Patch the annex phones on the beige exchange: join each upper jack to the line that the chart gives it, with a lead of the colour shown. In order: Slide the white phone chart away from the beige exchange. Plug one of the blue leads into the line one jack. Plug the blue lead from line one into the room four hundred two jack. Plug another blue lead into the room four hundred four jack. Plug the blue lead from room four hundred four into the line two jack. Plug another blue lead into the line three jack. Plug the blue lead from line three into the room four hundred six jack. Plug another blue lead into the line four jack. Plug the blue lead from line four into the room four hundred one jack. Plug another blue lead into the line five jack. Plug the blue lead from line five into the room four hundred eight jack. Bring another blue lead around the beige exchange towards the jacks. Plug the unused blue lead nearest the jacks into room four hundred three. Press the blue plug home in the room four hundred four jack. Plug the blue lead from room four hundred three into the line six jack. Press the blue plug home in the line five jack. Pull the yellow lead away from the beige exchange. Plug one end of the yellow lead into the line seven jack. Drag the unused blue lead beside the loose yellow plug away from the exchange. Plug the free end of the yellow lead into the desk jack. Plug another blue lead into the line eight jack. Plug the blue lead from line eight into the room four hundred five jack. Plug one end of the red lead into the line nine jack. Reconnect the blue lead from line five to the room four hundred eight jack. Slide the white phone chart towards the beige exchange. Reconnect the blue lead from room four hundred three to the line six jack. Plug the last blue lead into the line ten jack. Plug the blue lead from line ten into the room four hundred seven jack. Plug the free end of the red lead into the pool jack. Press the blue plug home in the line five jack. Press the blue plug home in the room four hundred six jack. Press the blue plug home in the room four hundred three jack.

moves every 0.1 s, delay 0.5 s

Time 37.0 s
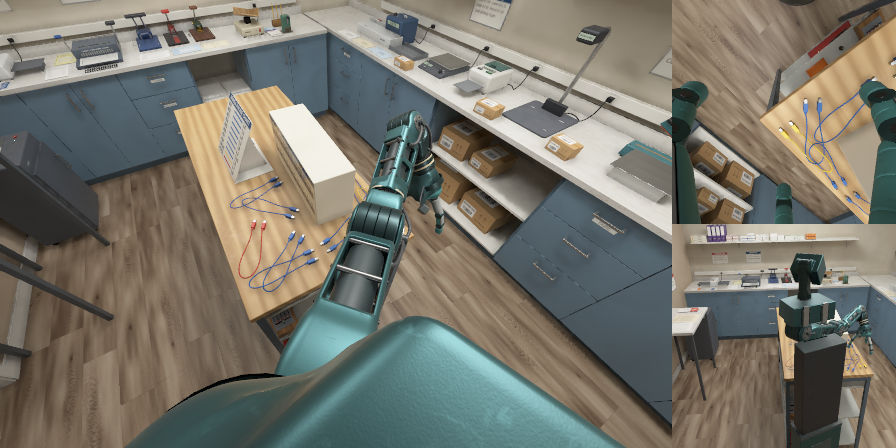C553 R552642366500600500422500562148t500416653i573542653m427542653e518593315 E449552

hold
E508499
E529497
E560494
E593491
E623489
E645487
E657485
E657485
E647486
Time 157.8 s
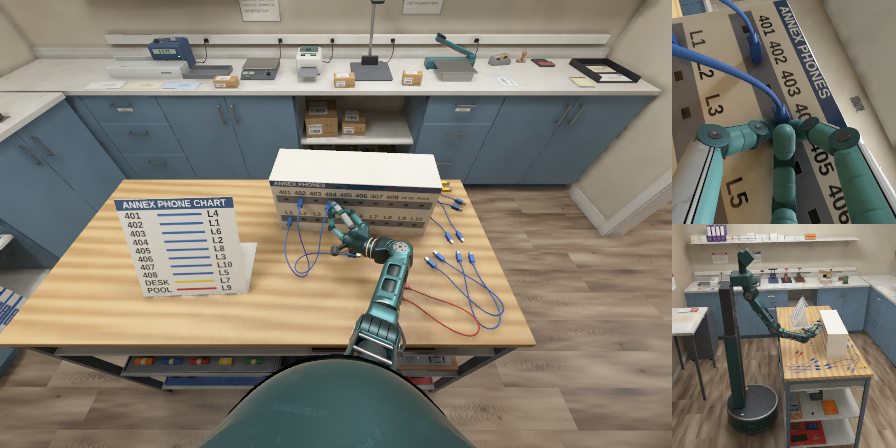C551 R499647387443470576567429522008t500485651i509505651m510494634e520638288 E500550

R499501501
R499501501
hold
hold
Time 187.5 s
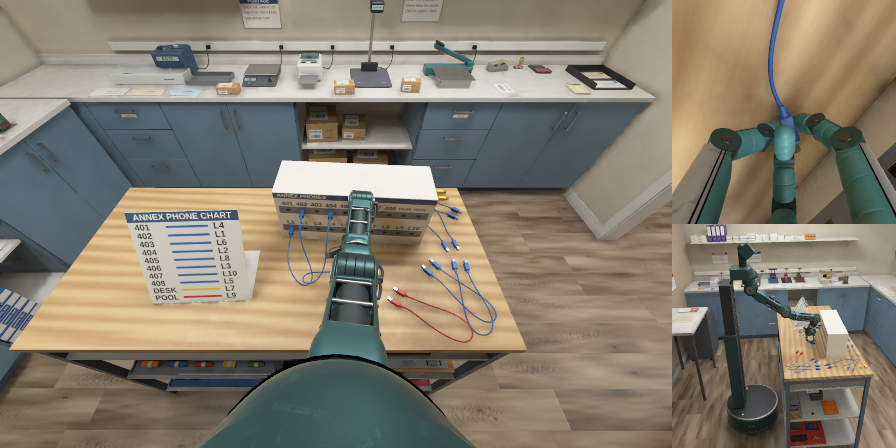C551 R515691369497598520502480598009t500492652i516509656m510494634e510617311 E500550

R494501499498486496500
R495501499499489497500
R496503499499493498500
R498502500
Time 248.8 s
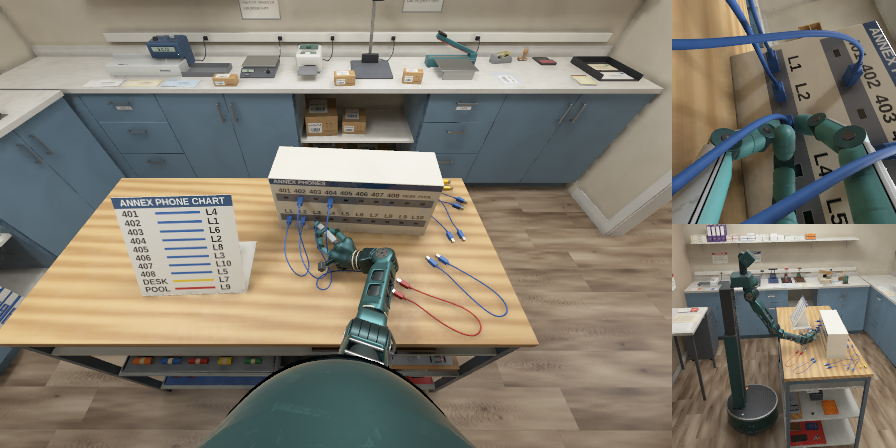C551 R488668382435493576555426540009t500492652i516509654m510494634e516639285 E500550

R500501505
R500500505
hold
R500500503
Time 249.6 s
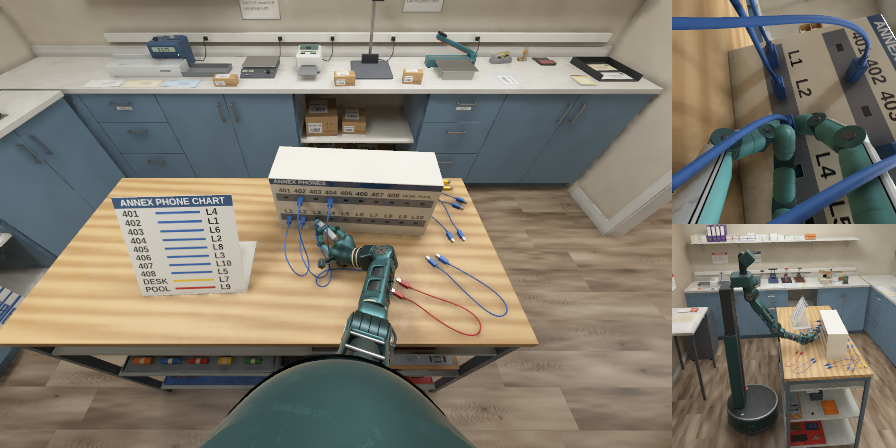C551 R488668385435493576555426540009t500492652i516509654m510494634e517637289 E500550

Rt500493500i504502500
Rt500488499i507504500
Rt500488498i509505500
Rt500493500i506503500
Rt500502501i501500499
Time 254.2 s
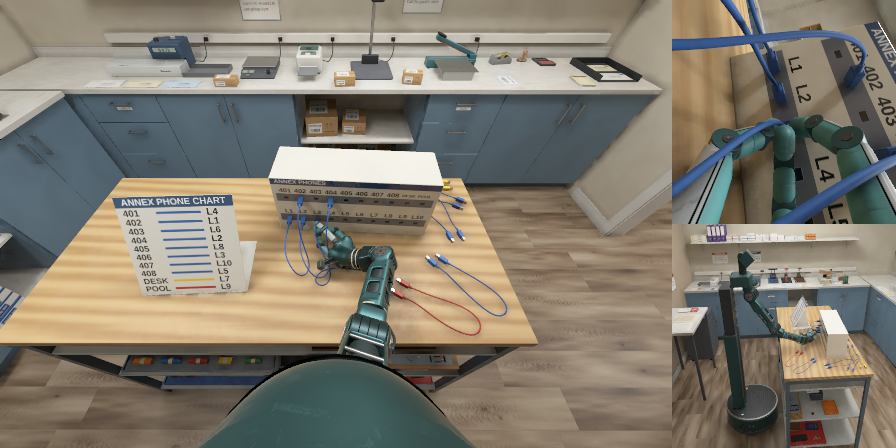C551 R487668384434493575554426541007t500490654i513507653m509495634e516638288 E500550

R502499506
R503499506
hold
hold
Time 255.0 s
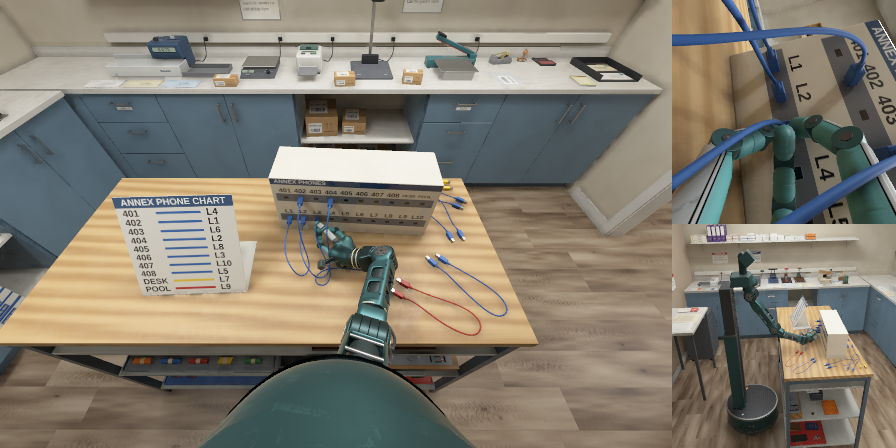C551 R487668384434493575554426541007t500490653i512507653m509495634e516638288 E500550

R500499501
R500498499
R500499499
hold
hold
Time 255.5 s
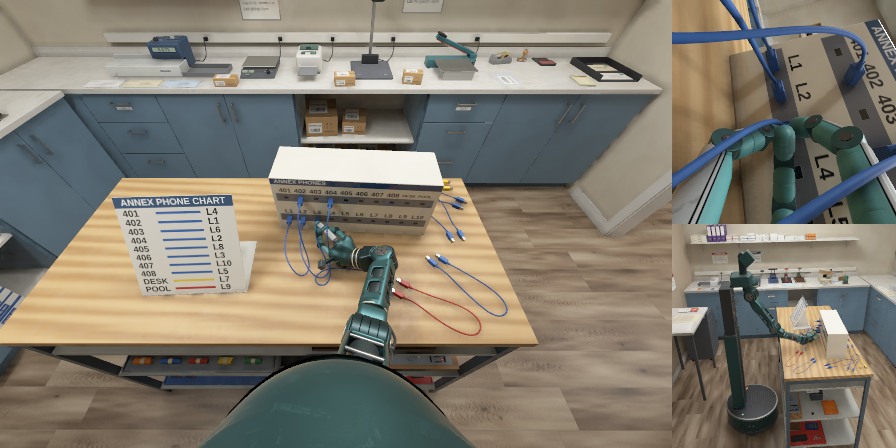C551 R487668384434493575554426541006t500490654i512507653m509495634e516638288 E500550

R500500501
R500500502t500502498
Rt500503497
Rt500505496
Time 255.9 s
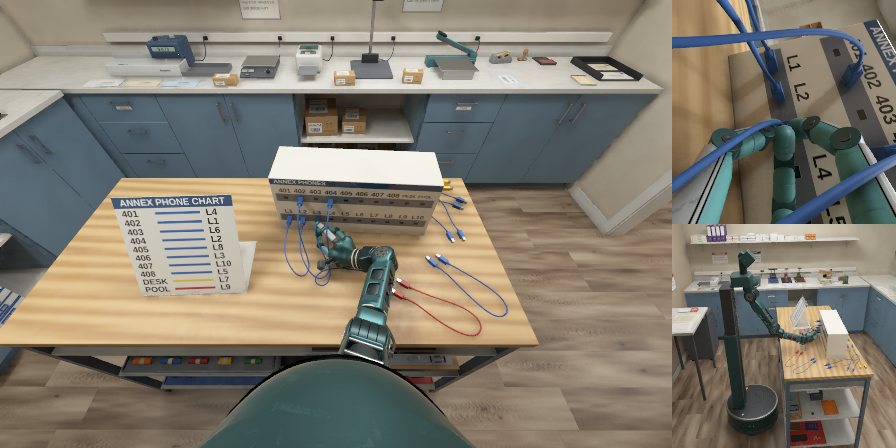C551 R487667383435493576554426540005t500490654i510506652m509495635e516639286 E500550

Rt500508496
Rt500510495
Rt500500497i506503500
Rt500494497i509505499
Rt500490497
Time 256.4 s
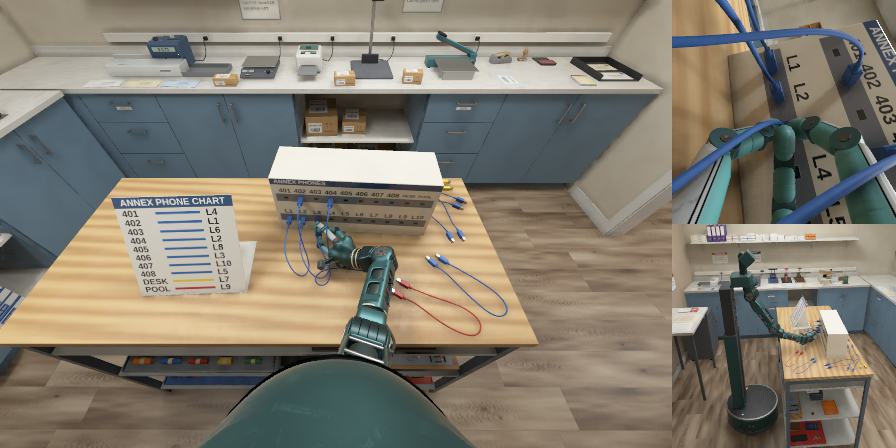C551 R487667383435493576554426540005t500489653i510506651m509495635e516639286 E500550

Rt500489500i508505498
Rt500497503i509505501
Rt500503503i506503502
hold
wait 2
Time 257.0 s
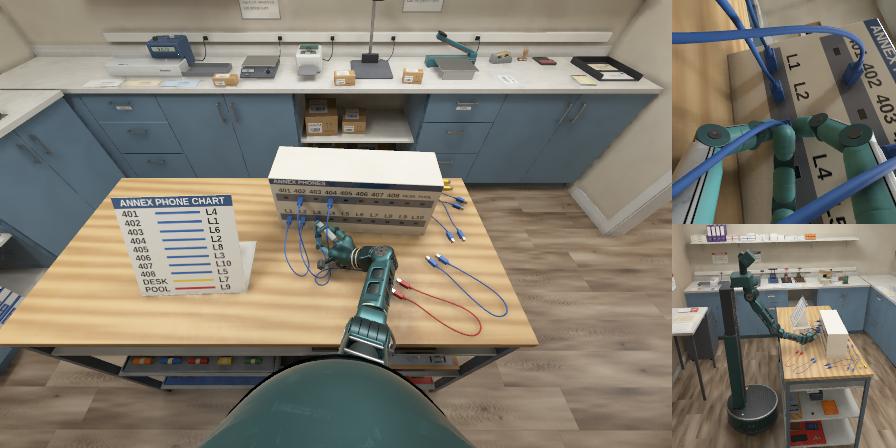C551 R487667383435493576555426540014t500484649i517510650m509495634e516639286 E500550

Rt500501500
hold
hold
R504500498
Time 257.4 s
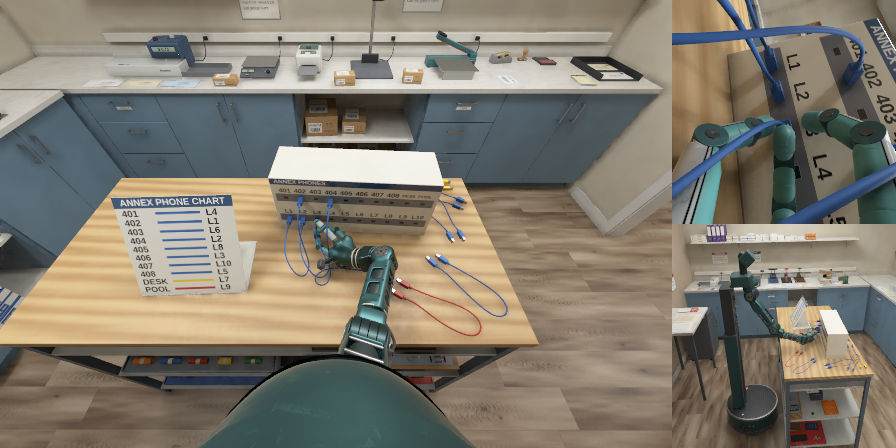C551 R487667383435493576555426540021t500483652i524514652m509495634e516639286 E500550

R509500496
R516498494
R523496493
R530494493
R535492493
R536490492
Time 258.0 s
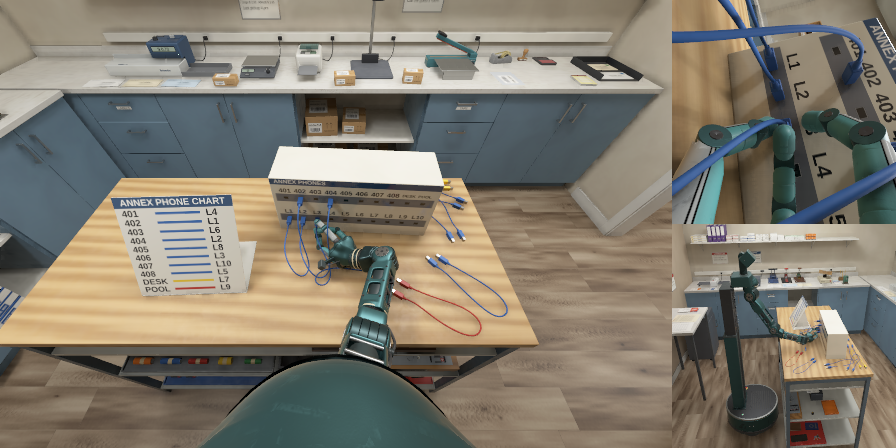C551 R488667383435493576555426540020t500484652i524514652m510495634e516639286 E500550

R535487492
R530486492
R523487492
R513491494
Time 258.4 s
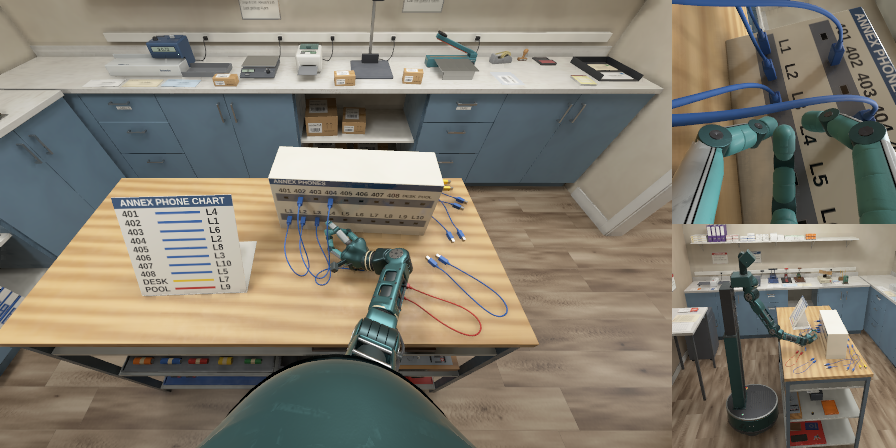C551 R499666380435493576555426540020t500484652i524514652m510495634e520639285 E500550

hold
hold
hold
hold
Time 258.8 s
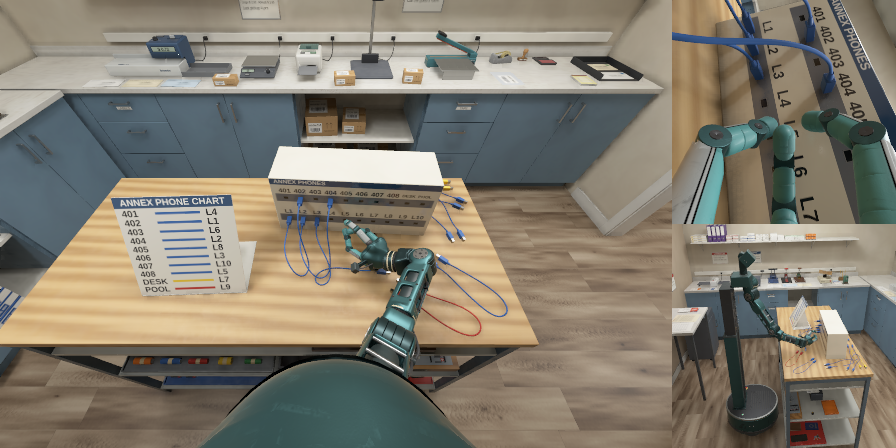C551 R512661377435493576555426540020t500484652i524514652m510495634e526637285 E500550

R496503502
R490506504
R483510507
R477512508
R474512508
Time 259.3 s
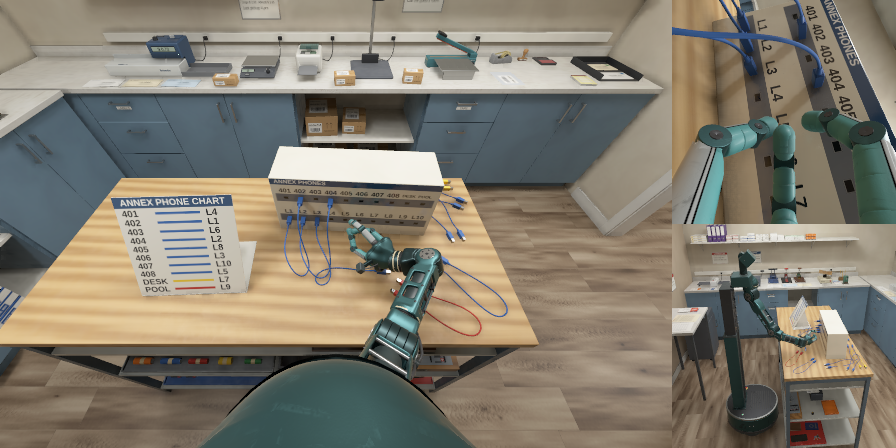C551 R514659376435493576555426540020t500484652i524514652m510495634e528637284 E500550

R473510507
R472509506
R472508506
R471505506
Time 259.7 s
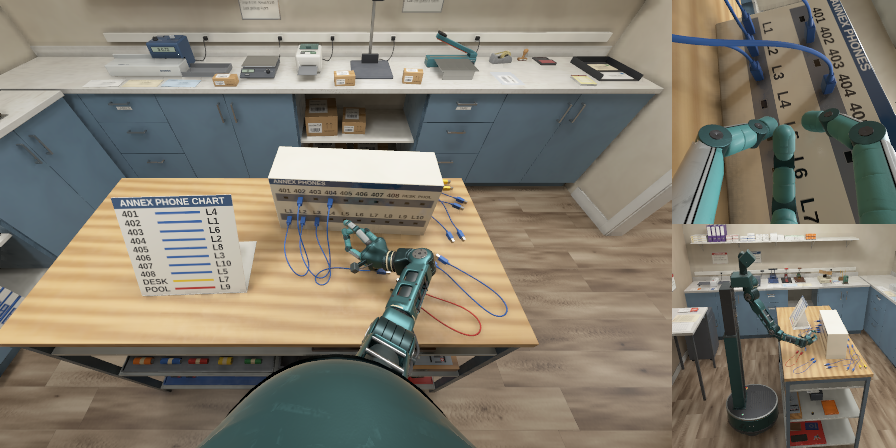C551 R509662378435493576555426540020t500484652i524514652m510495634e526637285 E500550

R472503506
R478502504
R486501502
R494500501
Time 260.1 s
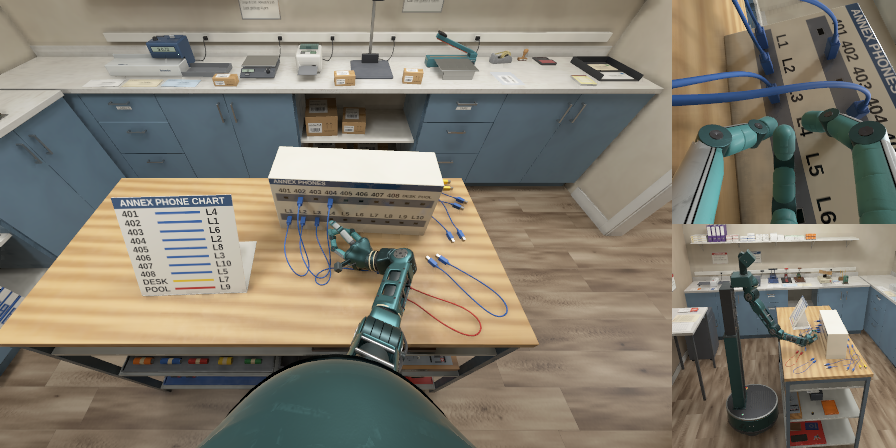C551 R498666381435493576555426540020t500484652i524514652m510495634e521638286 E500550

R498500500
hold
hold
hold
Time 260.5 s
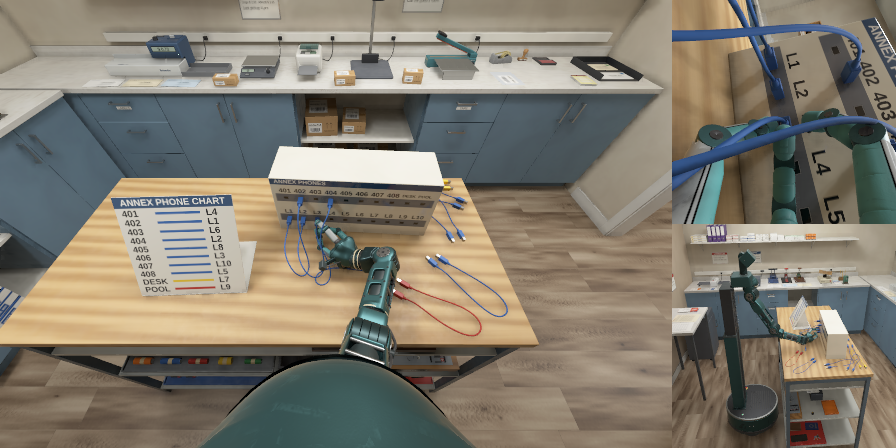C551 R488667382435493576555426540020t500484652i524514652m510495634e517639286 E500550

hold
hold
Rt500502500i498499501
Rt500508500i491495501
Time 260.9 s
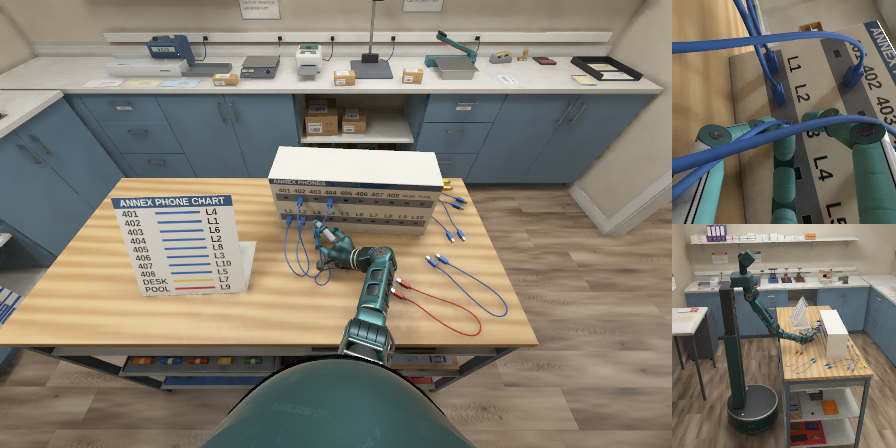C551 R487667383435493576555426540020t500484652i524514652m510495634e516639285 E500550

Rt500507500i489494500
Ri487493498
Rt500503500i486492496
Rt500504499i487492495
Rt500505498i485491493
Rt500506497i485491492
Rt500508495i486492491
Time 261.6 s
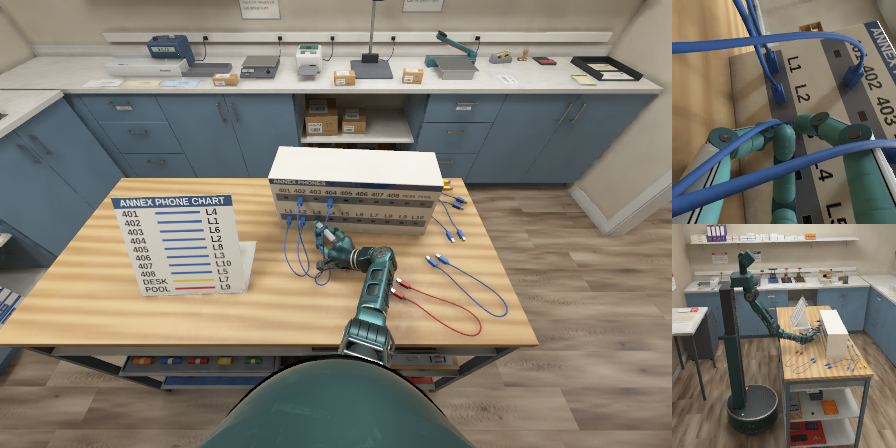C551 R487667383435493576555426540010t500490653i516509653m509495634e516639285 E500550

Rt500509494i486492491
Rt500511493
Rt500512493
hold
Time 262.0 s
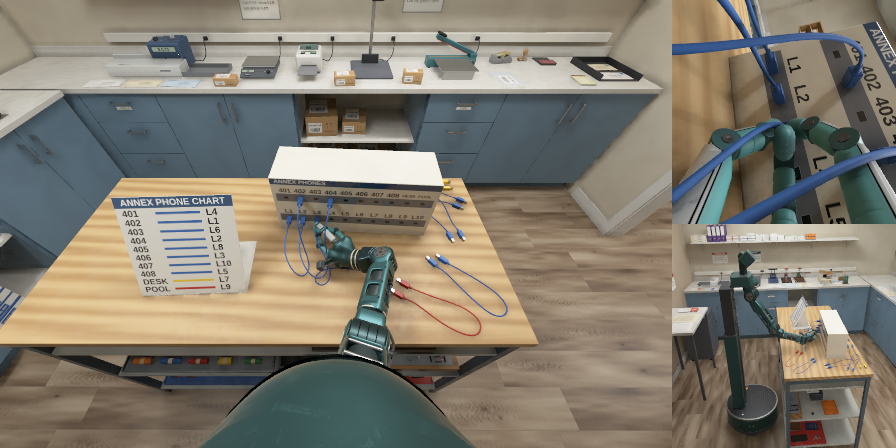C551 R487667383435493576555426540005t500490654i510506652m509495634e516640286 E500550

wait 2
R500500502
R500500504
R500500505
R500500507
R501500508
R501500509
hold
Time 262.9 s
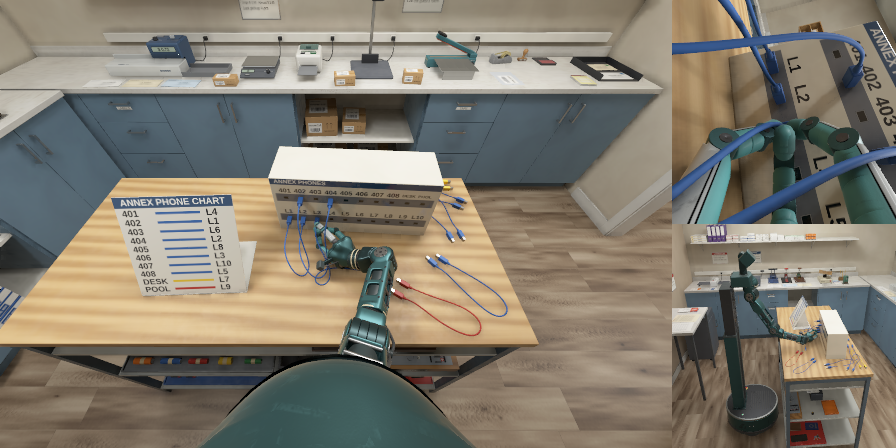C551 R487667383435493576555426540004t500491652i509505652m509495634e516639286 E500550

R501500508t500501501
Rt500502501
hold
Rt500506498
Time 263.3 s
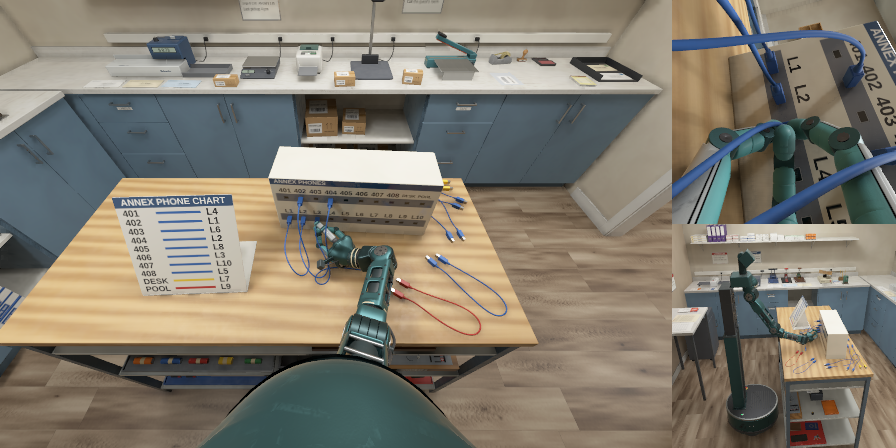C551 R487667384434493575554426540005t500491652i510506652m510494634e516638288 E500550

Rt500508496
Rt500510495
R500500505
R500499503
R500499500
R500499498
R499500498
hold
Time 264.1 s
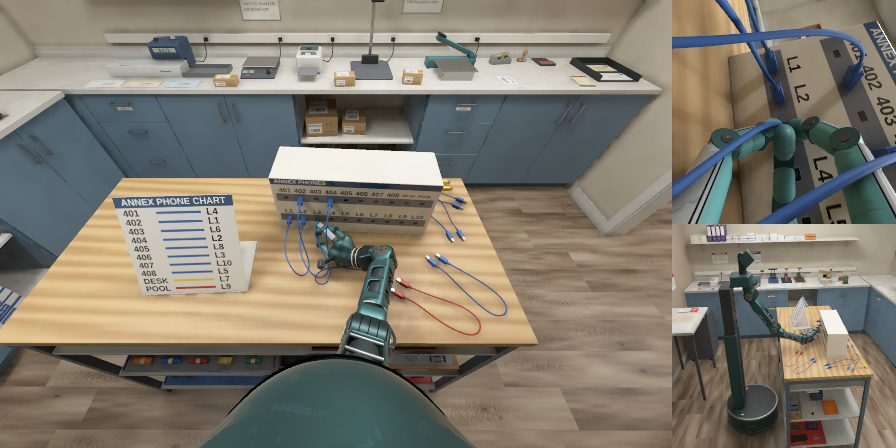C551 R487667384434493575554426540005t500490654i510506652m510494634e516638289 E500550

hold
hold
R500500500
hold
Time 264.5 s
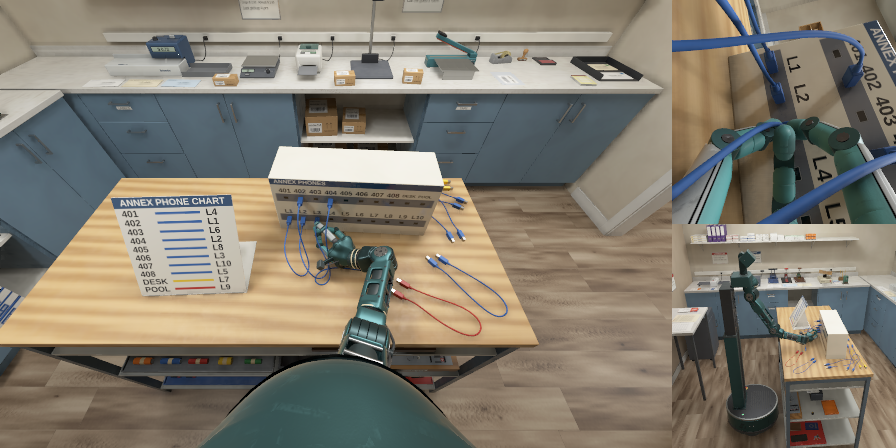C551 R487667383435493576554426540005t500490654i509505651m510494634e516639285 E500550

hold
Rt500491500i503502499
Rt500488498i509505499
Rt500489497
Rt500494500i509505499
Rt500502501i510506501
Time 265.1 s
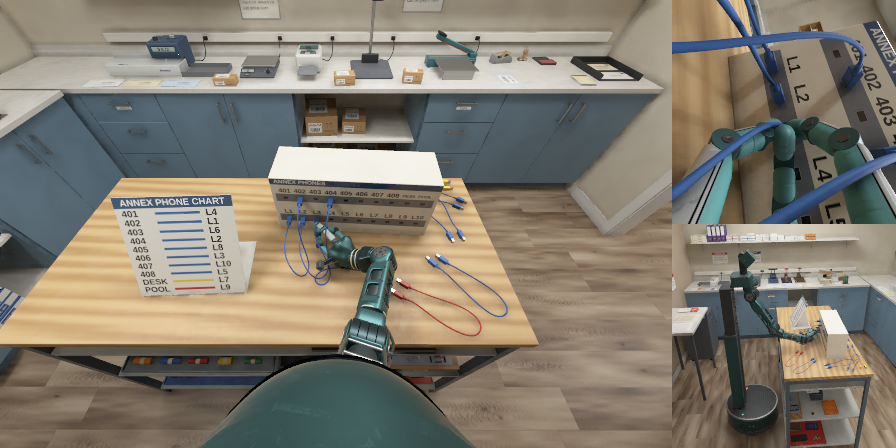C551 R487667383435493576555426540004t500490654i509505651m510494634e516640285 E500550

Rt500505501i507504502
Rt500505500
Rt500503500
Ri500500501
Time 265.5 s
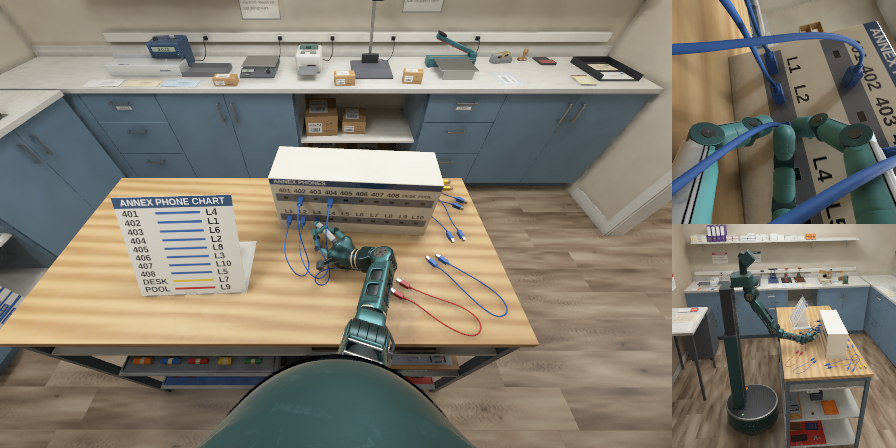C551 R487667383435493576555426540018t500479651i516509650m510494634e516640285 E500550

hold
hold
hold
R504499498
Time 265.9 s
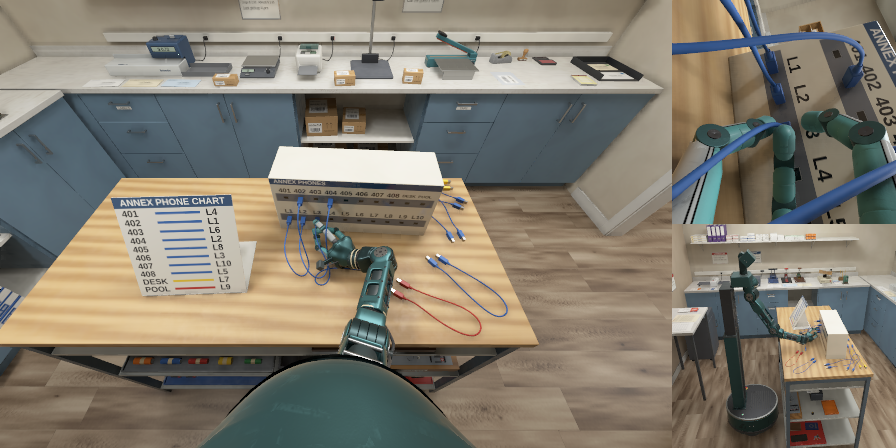C551 R487667383435493576555426540021t500483653i524514652m510494634e516640285 E500550

R509498496
R516497494
R523496493
R530495492
R534493492
R535490492
R535488491
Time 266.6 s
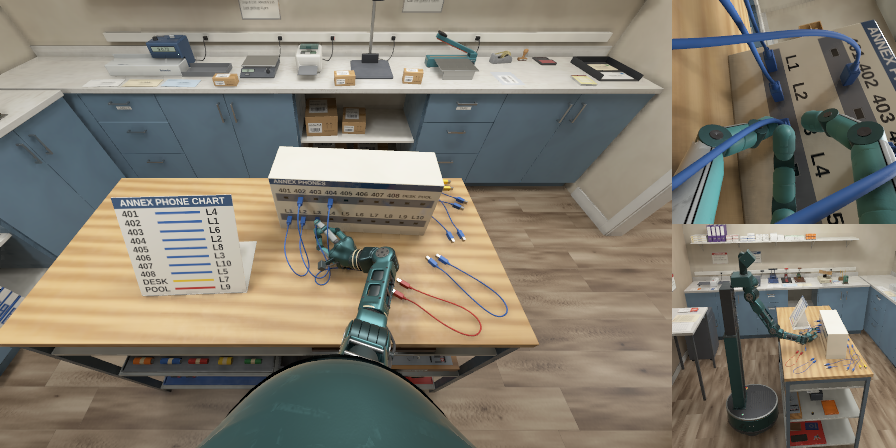C551 R489667382435493576555426540020t500484653i524514653m510494634e516640285 E500550

R530487491
R524488491
R514492495
R505496498
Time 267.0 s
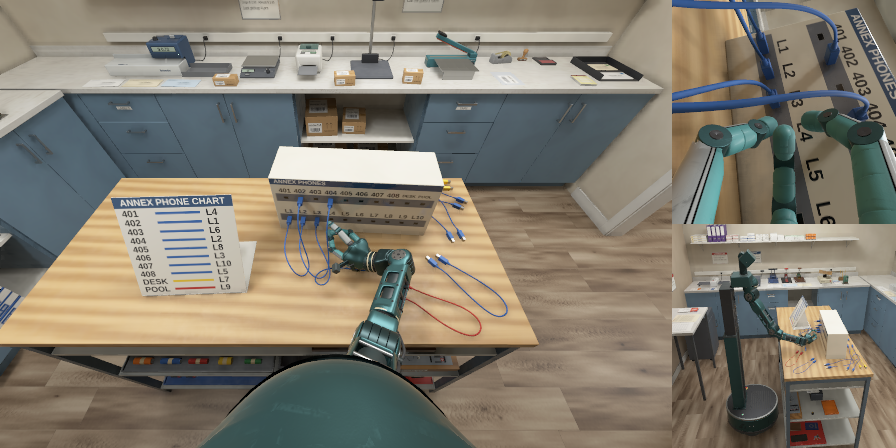C551 R500665379435493576555426540020t500484653i524514653m510494634e521639284 E500550

hold
hold
hold
hold
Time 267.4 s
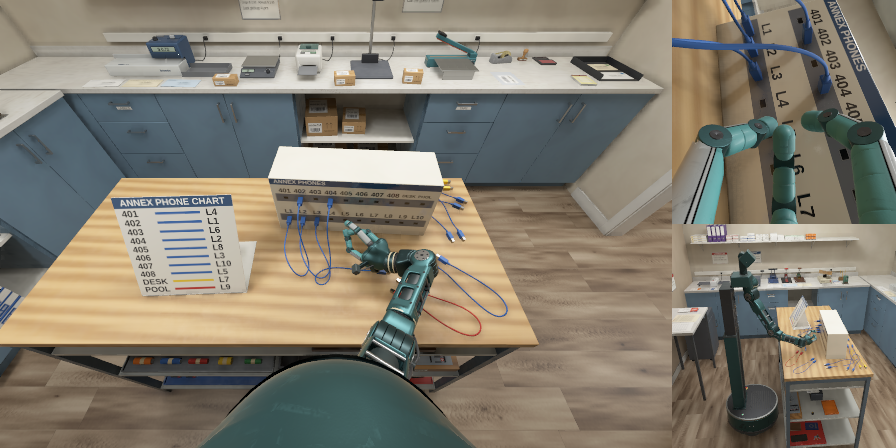C551 R512660375435493576555426540020t500484653i524514653m510494634e527638283 E500550

Rm488507511
Rm484509513
Rm484509512
Rm485509508
Rm486508505
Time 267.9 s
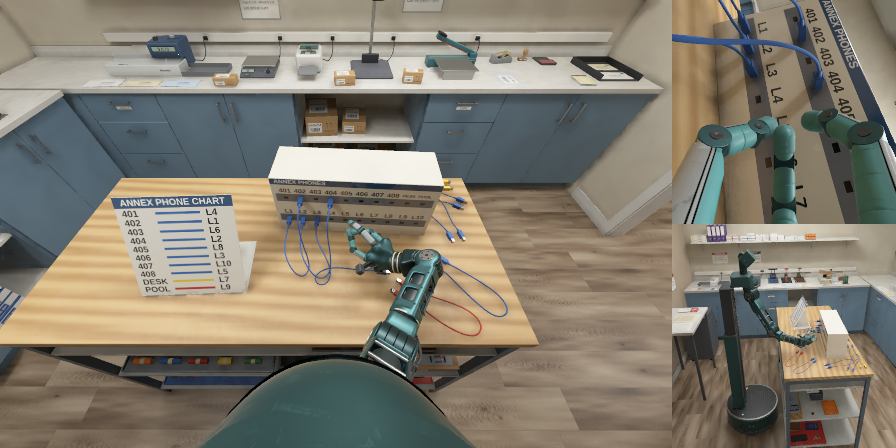C551 R514659375435493576555426540020t500484653i524514653m510494634e527638283 E500550

Rm486508504
Rm487507503
hold
hold
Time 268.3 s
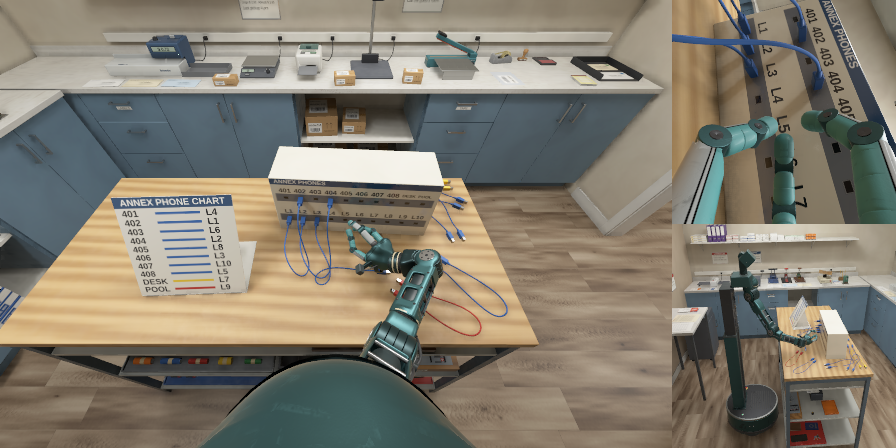C551 R514659375435493576555426540017t500484653i524514653m494504647e527638283 E500550

hold
Ri491495500
Ri485491496
Ri482490491
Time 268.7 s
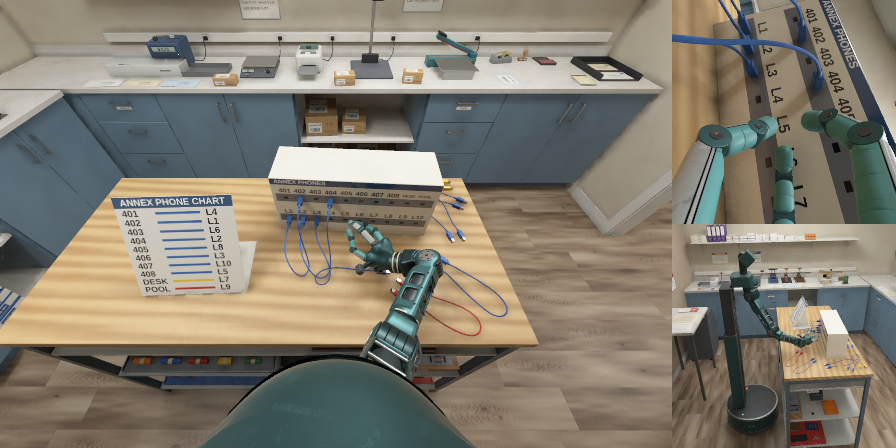C551 R514659375435493576555426540030t500484653i524514653m478513652e527638283 E500550

Ri482490490
Ri483490488
Ri485492489
hold
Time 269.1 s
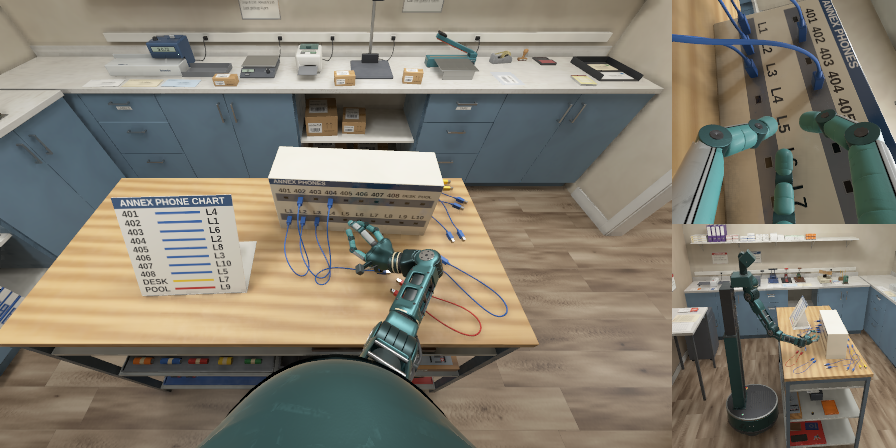C551 R514659375435493576555426540029t500484653i520511653m475515653e527638283 E500550

hold
Ri498499498
hold
hold
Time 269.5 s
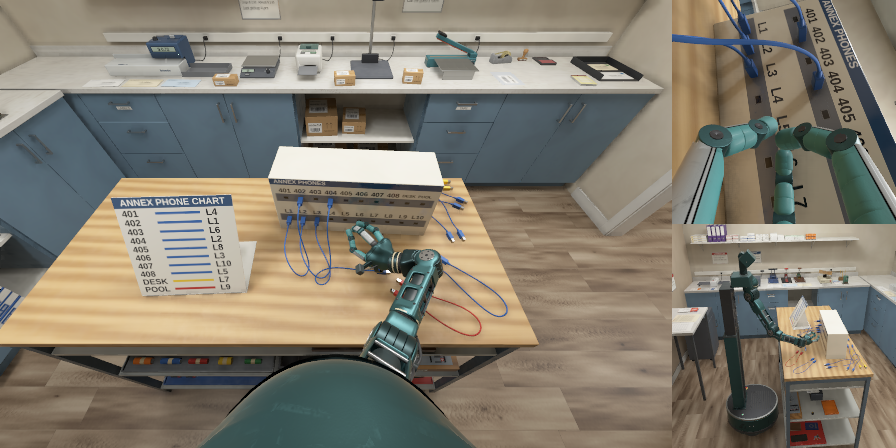C551 R514659375435493576555426540016t500484653i498499640m475515653e527638283 E500550

R501500500496501500500
R502501500492502499500
R504501501488504498500
R505501501486505498500
R506502500484506498500
R506503499484507497500
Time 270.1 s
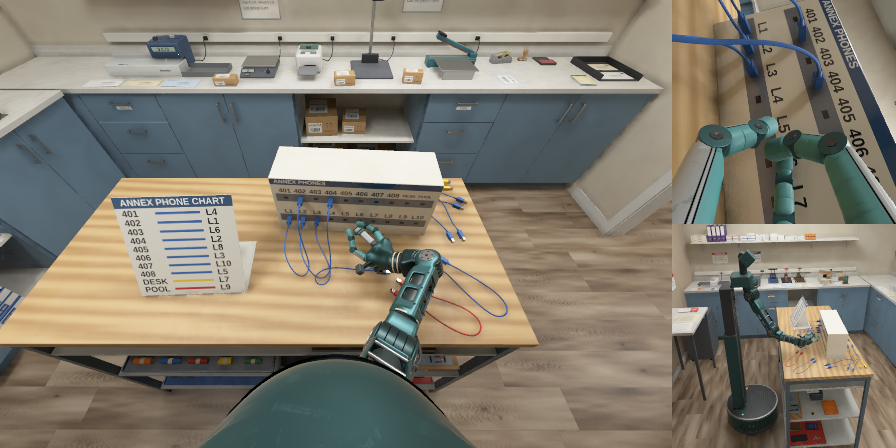C551 R514659375435493576555426540021t500484653i491495634m475515653e527638283 E500550

R506503499484507496500
R506504500485508496500
R506503500485509496500
R505504499485509496500
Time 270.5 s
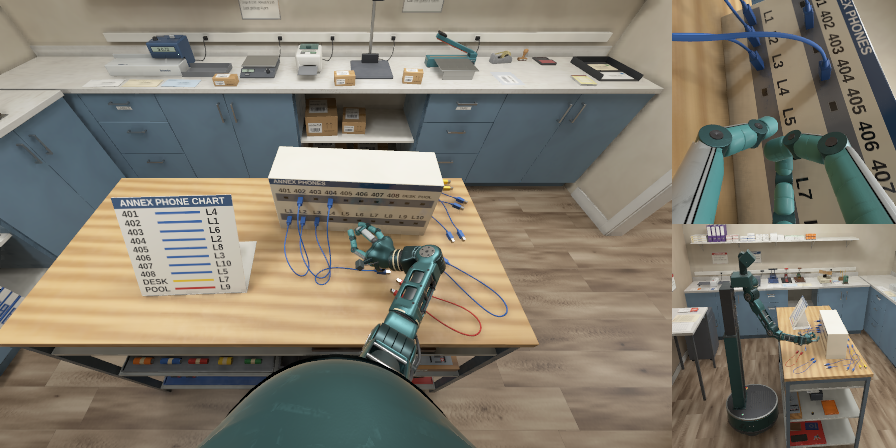C551 R515660375439506579555432548021t500484653i491495634m475515653e527639282 E500550

R505503499486510495500
R505503499487510495500
R505502499488511495500
R505502500488512495500
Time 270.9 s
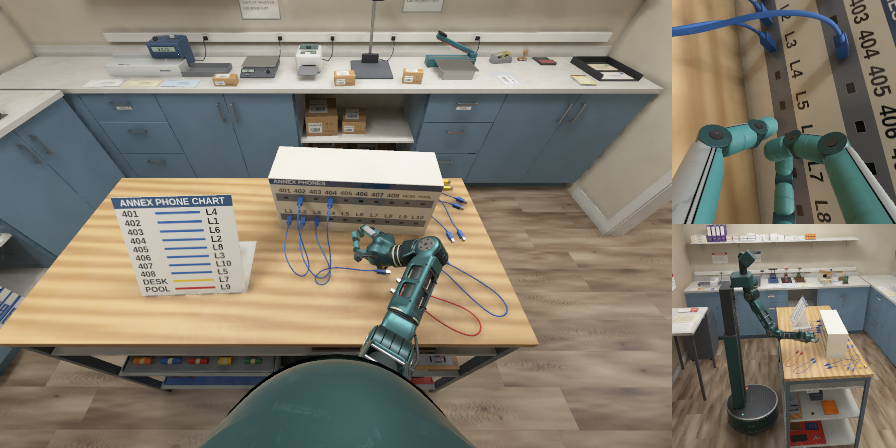C551 R518662375448528581557441557021t500484653i491495634m475515653e525639281 E500550

R506501499488512494500
R506500499489513494500
R506500499490514495500
R505500499491514495500
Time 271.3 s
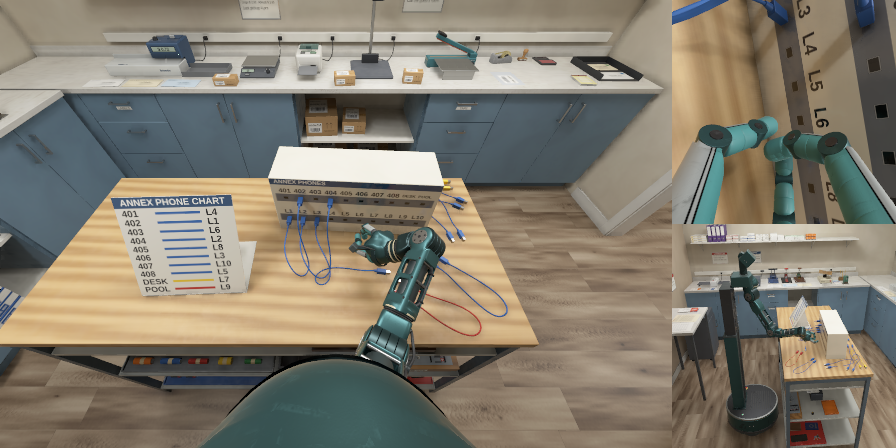C551 R521664375462547580562449559021t500484653i491495634m475515653e523640282 E500550

R505498499491514494500
R504498499492515494500
R504498498493515495500
R504498498494516496500
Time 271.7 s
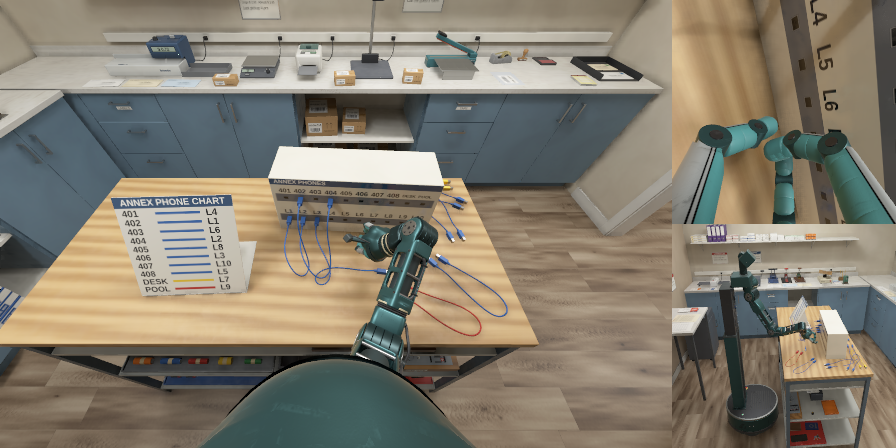C551 R524665374481563576568453556021t500484653i491495634m475515653e521640283 E500550

R504497498494516496500
R504497497495516495500
R503496497495517496500
R503497496496517496500
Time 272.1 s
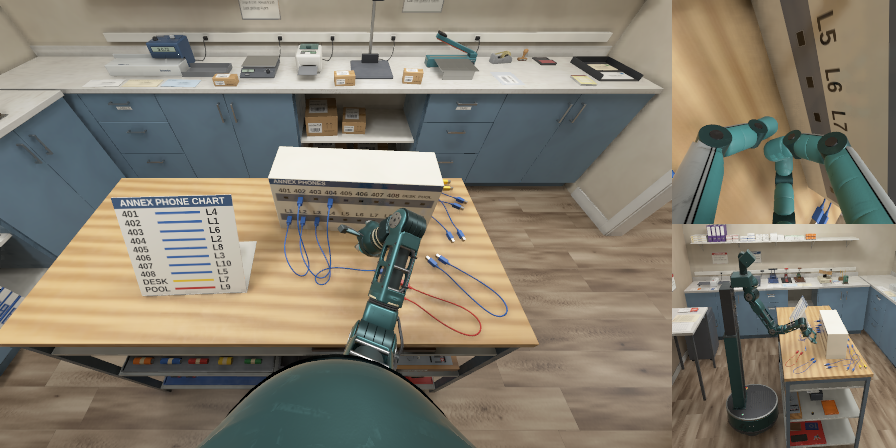C551 R527664374501572569575454547021t500484653i491495634m475515653e518639285 E500550

R503497496497517496500
R502497495497517497500
R502497494498517497500
R501498494499517497500
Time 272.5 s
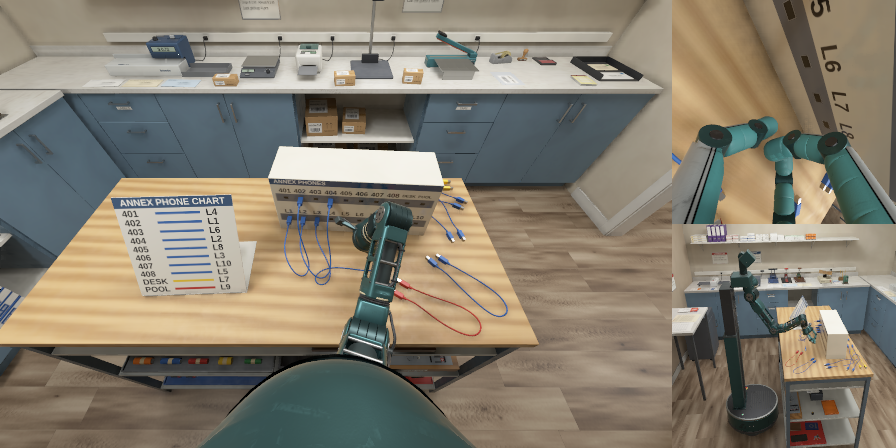C551 R529663372521577560581452533021t500484653i491495634m475515653e515639286 E500550

R501500494499518497500
R501500494499518497500
R501501494499518498500
R501502494500518498500
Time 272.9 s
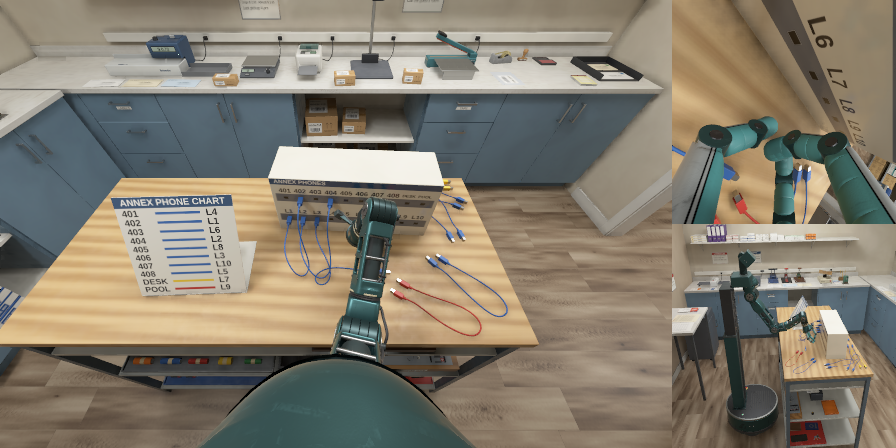C551 R531662370539579548585449515021t500484653i491495634m475515653e512639288 E500550

R501502493501517498500
R500503492501517498500
R500504492502517498500
R499505492502518498500
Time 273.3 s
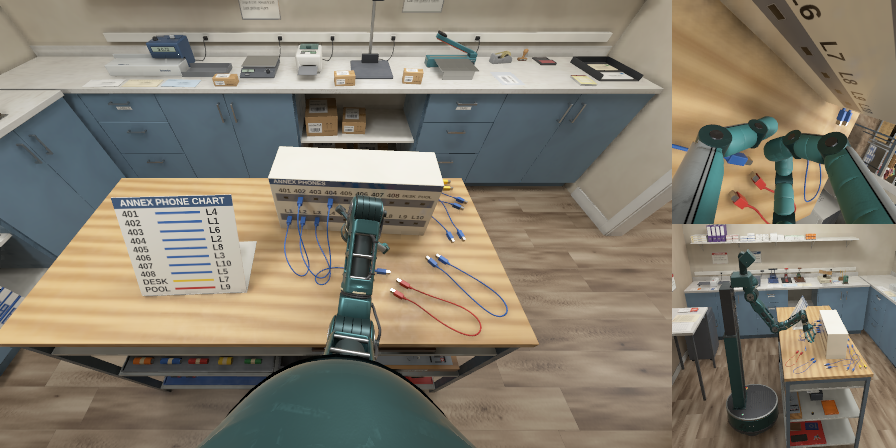C551 R532662367553577535584446494021t500484653i491495634m475515653e509639288 E500550

R499506491502518498500
R499507492503517498500
R500508491503517498500
R500509491503517497500
